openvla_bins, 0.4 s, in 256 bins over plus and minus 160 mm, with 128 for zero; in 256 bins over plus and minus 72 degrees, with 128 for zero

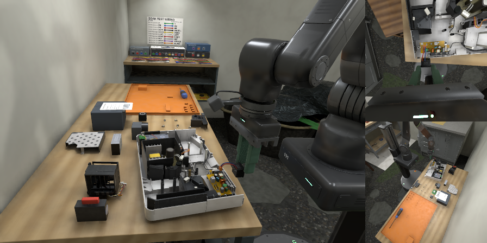R 140 93 492, -5 91 41, -25 -41 88, 26. Camera 379, 5 -91 -41

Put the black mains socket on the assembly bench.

111 94 177 128 130 129 50
